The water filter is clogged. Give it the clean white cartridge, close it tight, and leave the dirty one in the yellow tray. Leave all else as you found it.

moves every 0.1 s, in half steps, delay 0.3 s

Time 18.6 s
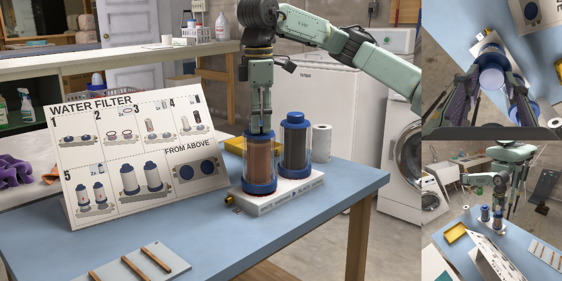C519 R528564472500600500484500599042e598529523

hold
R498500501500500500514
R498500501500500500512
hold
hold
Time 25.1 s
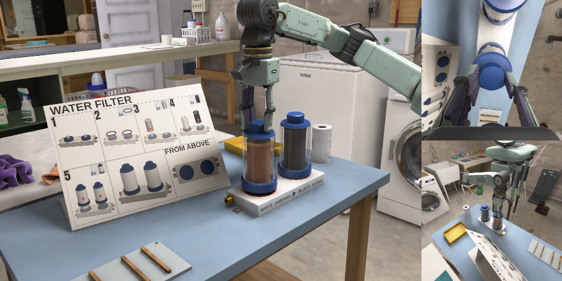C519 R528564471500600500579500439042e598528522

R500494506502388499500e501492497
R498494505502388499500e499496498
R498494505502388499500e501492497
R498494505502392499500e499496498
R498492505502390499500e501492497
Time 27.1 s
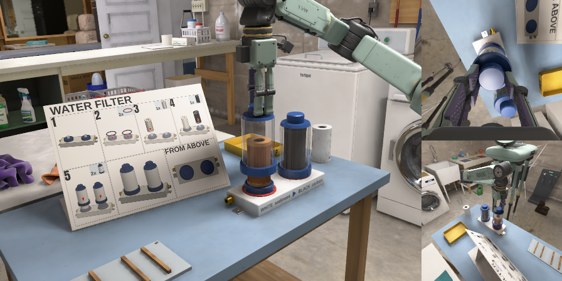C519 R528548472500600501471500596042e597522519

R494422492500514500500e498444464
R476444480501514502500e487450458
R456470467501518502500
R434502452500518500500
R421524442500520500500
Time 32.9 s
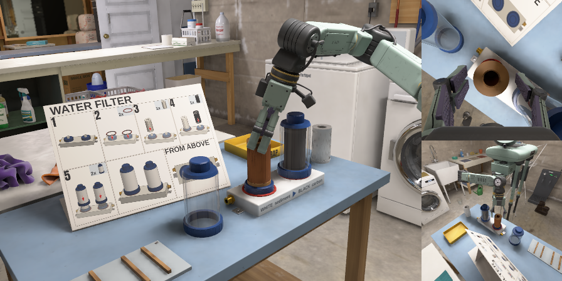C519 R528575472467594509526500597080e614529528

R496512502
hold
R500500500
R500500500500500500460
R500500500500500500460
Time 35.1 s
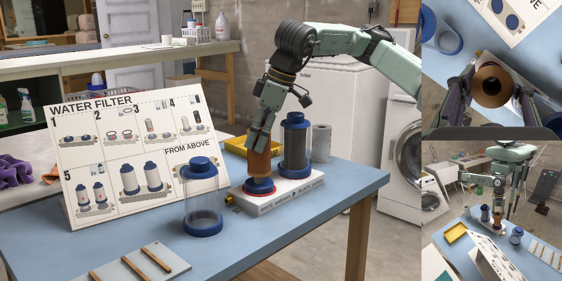C519 R527572474467594510527500596055e615527527

R511488604500530500500
R510496606502532499500
R509500605502530499500
R510502606502532499500
R510504606501532502500
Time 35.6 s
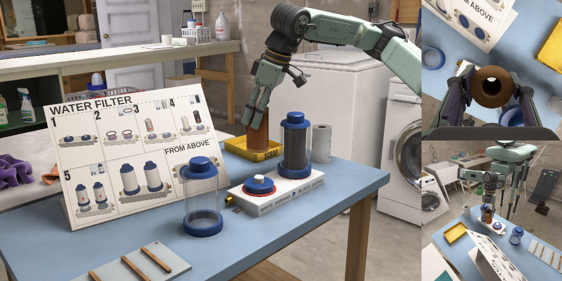C519 R529565493469594515545500589055e624527529

R510508611501532502500
R508510612500532500500
R506514608502532499500
R508516607503532501500
R509518605503530501500
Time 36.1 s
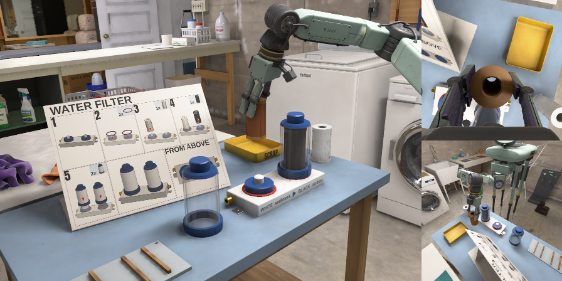C519 R531566521475594523568500573055e632528529

R510522602501530502500
R508534588500526500500
R507544569502520499500
R502546540502512499500
R498538516
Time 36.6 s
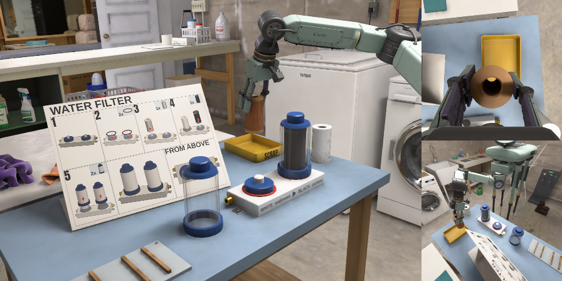C519 R534571549482594529586500552055e633531530

R497524503
hold
hold
hold
hold
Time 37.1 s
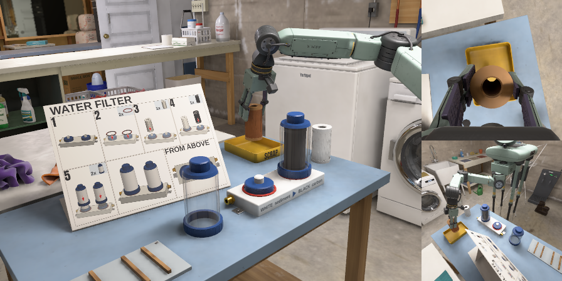C519 R534581559486594531590500543055e632535531

R499520498e500518504
R502542499
R502550499
R500540500
R500528500
R500524500500500500525
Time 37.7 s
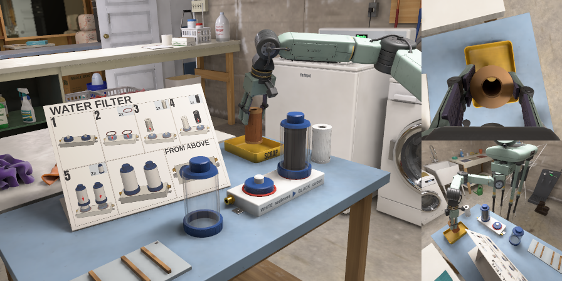C519 R534587559486594531590500543055e633539532

hold
R500504500
hold
hold
hold
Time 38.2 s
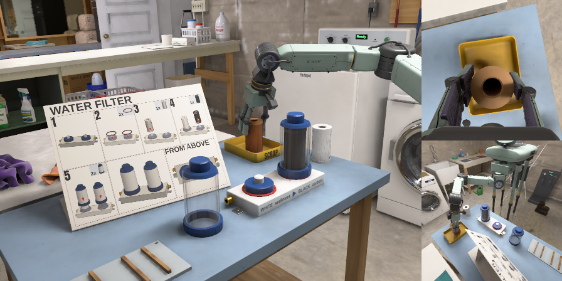C519 R534593559486594531590500543063e633541533

hold
hold
R503478492500500500495
R508456484
R512440478
R519440477500502500500
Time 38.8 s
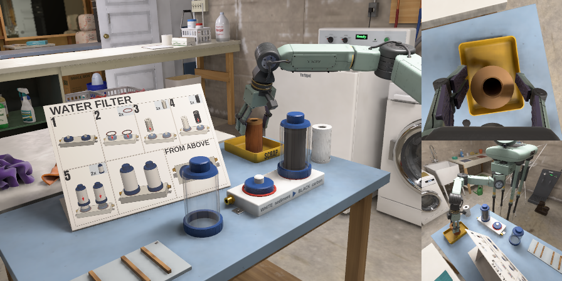C519 R534593559486594531590500543080e633541533

R535446470500504500500
R557456461500506500500
R576470453498510501500
R584480452497512499500
R588490450499512498500
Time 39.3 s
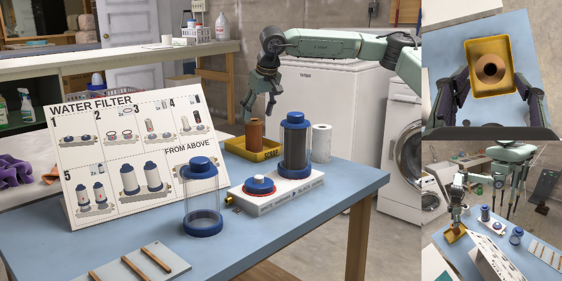C519 R539579553486594532591500542075e637534531

R590496451499512498500e576498479
R595500452497512499500
R597502453497514499500
R595502454499514498500
R588502457499512498500
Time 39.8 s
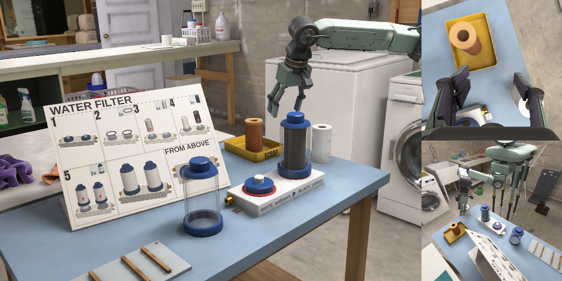C519 R560574541488594533594500533075e656530526

R571504464497510499500
R550504475497508499500
R525504487
R509502496
hold
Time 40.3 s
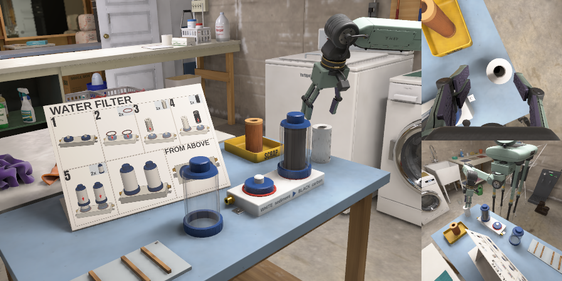C519 R583574530492594534597500523075e676531518

hold
R499516507
R498534516
R498548520
R496552521
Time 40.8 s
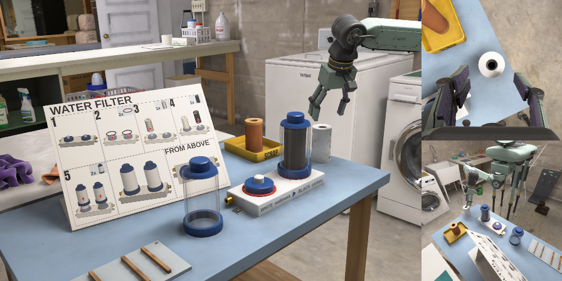C519 R586575528493594534598500521075e679532516

R494550518
R495542515
R498534510
R499526509
R499520507
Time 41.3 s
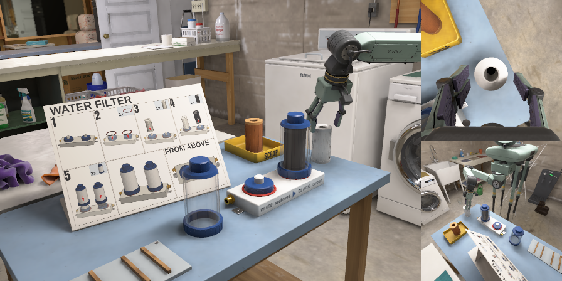C519 R585587533493594533598500521075e679538518

R498518505
R499512503
hold
hold
hold
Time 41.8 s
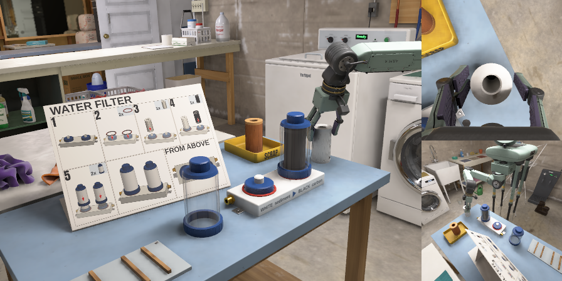C519 R584593535493594533598500521075e679541519

R500500500500500500460
R500500500500500500460
R500500500500500500460
R500500500500500500460
R500500500500500500460
R500500500500500500460
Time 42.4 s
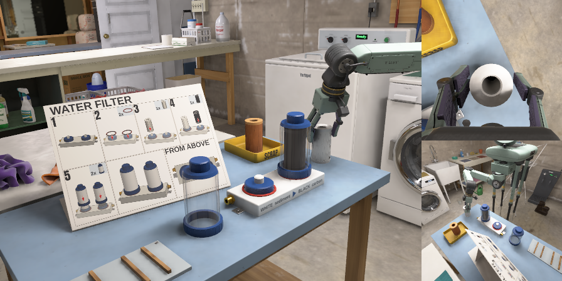C519 R584594535493594534598500521071e679541519

R500500500500500500490
R500500500500500500490
R500500500500500500490
hold
hold
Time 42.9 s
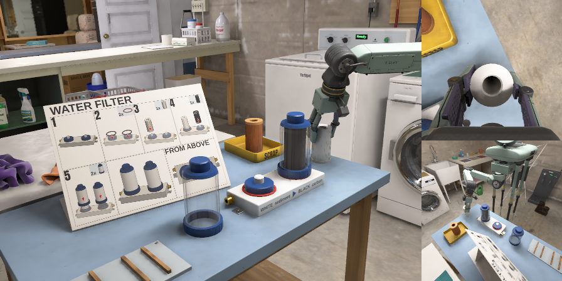C519 R584594535493594534598500521054e679541519

hold
R500478500
R494456500500498500500
R474442496500492500500
R449440491500486500500e455476521
R427448487500480500500
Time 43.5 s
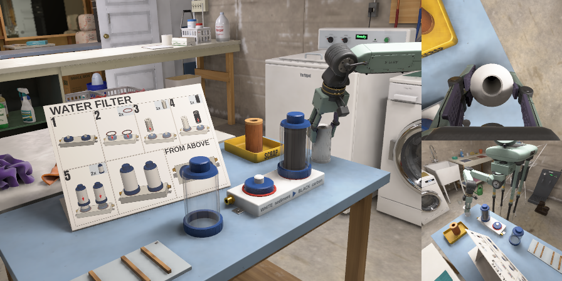C519 R584592535493594534598500522054e679540519

R412460487500474500500
R402470483500470500500
R395474481501468502500
R392476476501466502500
R397478467501466502500
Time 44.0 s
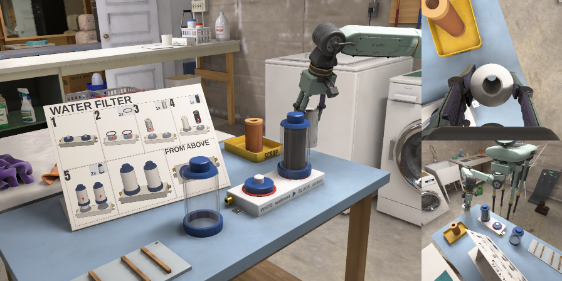C519 R568578533488594532593500537054e662533525

R404476451501464502500
R412474439501462502500
R426476427501460502500
R445478419500462500500
R459476407500462500500
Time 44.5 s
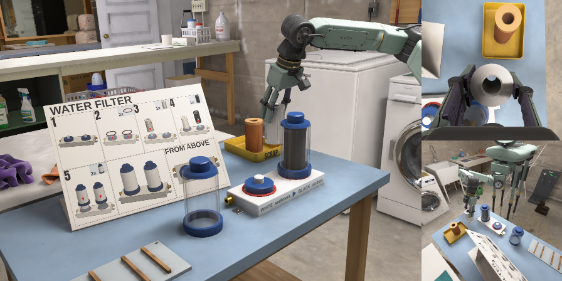C519 R544573525480594527579500561054e643530529

R473474399500464500500
R483478392498466501500
R490484389498468501500
R493494390498468501500
R493502395500470500500
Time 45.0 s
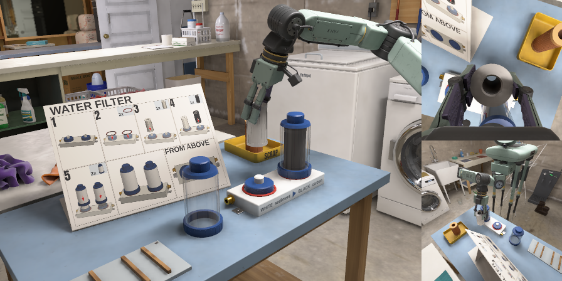C519 R530565500471594518552499586054e626526528

R492518414500476500500
R495532435498482501500
R496540465498488501500
R501538487
R501524497
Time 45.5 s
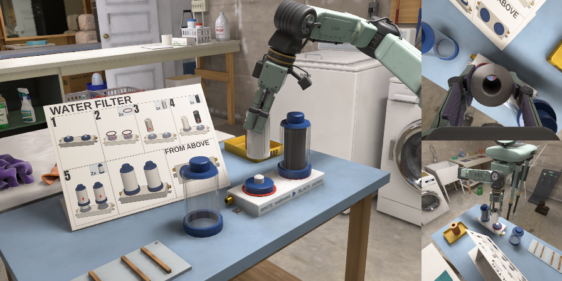C519 R528566476467594511530499595054e616524526

hold
hold
R500500500
R500502500
R501510502e497512503
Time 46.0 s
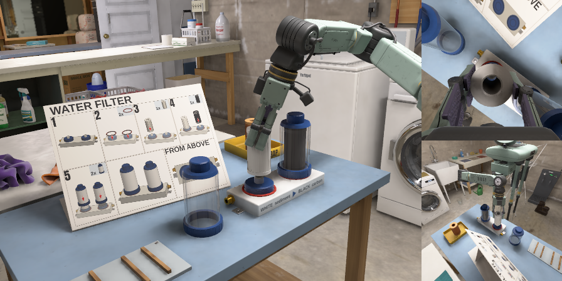C519 R528573472466594509525500597054e614527527

R499518503
R499524503
R501524502
R503524501
R502524499
R500514500
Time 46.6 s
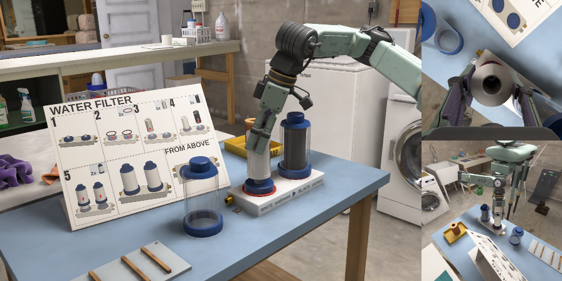C519 R527576472467594509525500597054e613530528

R500506500
hold
hold
R500500500
hold
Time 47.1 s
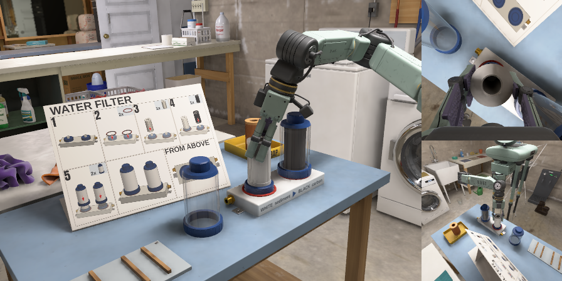C519 R528580472466594509525500597054e613531528

hold
hold
R500500500500500500520
hold
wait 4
R502494499500500500506
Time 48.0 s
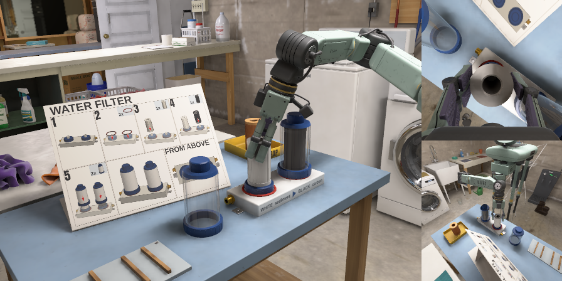C519 R528580472466594509525500597073e613531528

R508478499
R514458496
R517444495
R513442490499500498500
R499450481498498494500
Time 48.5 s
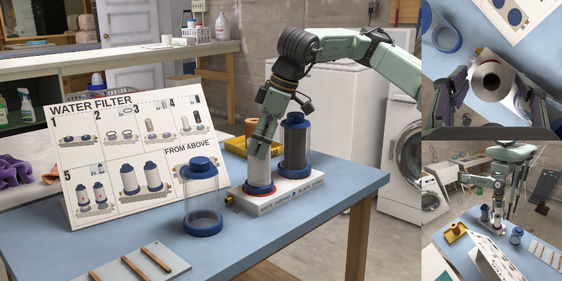C519 R529576472466594509525500597080e615529528

R476460469497494488500
R450470458498490484500
R432478451497490482500
R422484448496488480500
R420490449496488480500
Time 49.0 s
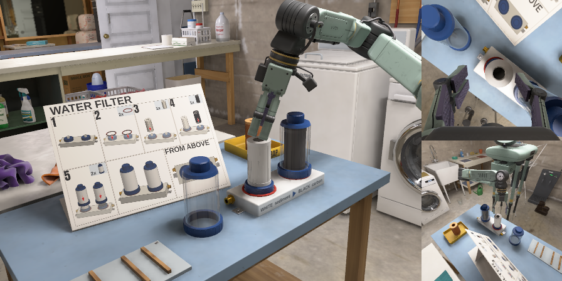C519 R528564467471596507523500597080e611524525

R421494451497488482500
R418494450497488482500
R421496451499488483500
R429498456500490485500
R447502466500494489500
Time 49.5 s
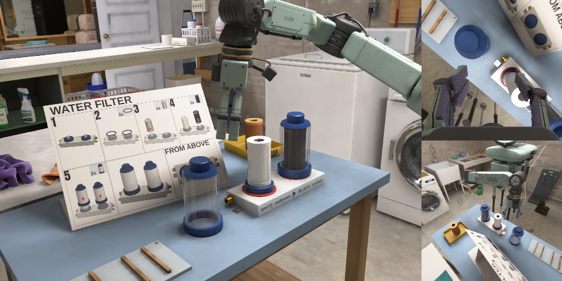C519 R508561454489599501512500599080e585520511

R467502477500496494500
R485502491
hold
hold
R499518503500500500480
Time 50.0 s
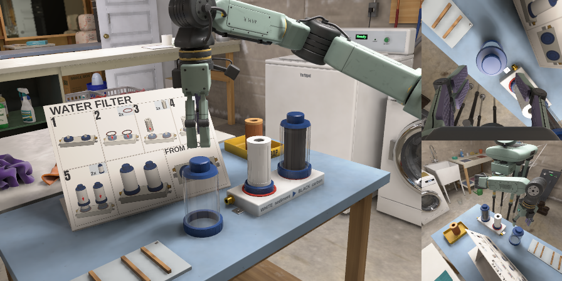C519 R494561444500600500505500600080e566522494

R496538502
R494546500
R495542498
R497534499
R500528500
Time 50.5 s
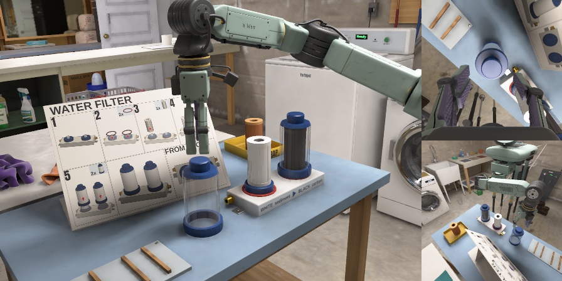C519 R493567445500600500505500600065e565524495

R501526502
R501522502
R500512500
hold
hold
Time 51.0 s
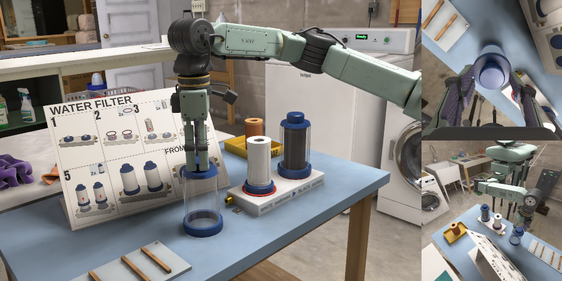C519 R493574445500600500505500600060e565527497

R500500500
R500500500500500500460
R500500500500500500460
R500500500500500500460
R500500500500500500460
R500500500500500500460
R500500500500500500490
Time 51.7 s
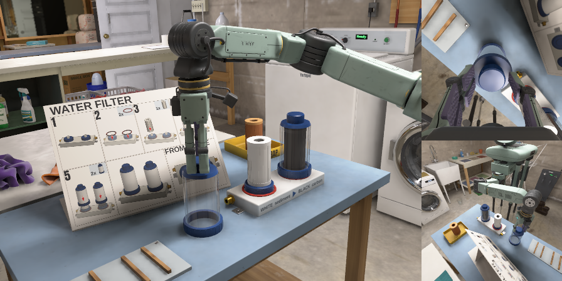C519 R493575444500600500505500600055e565528497

R500500500500500500490
R500500500500500500490
hold
hold
hold
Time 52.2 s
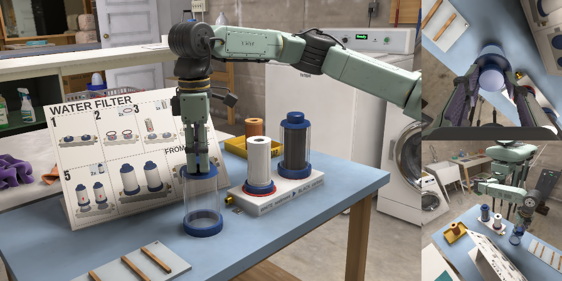C519 R493575445500600500505500600042e565528497

hold
R500478500500498500500
R501456502
R503432503500496500500
R506418504500496500500
R510410509500494500500
